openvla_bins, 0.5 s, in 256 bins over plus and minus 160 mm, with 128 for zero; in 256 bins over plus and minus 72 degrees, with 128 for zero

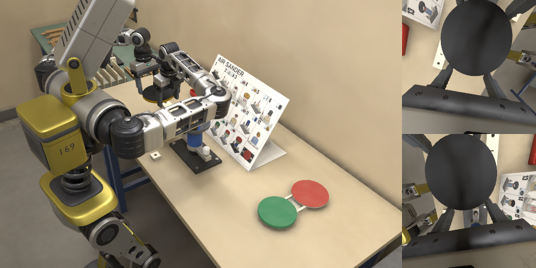R -126 -133 1400, -8 73 68, 72 -43 54, 71. L -212 -188 1469, 7 83 55, -72 42 -55, 71. Base. Camera 934, 0 -79 -62

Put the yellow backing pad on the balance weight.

177 152 78 128 128 128 164 177 151 79 128 129 128 162 128 128 128
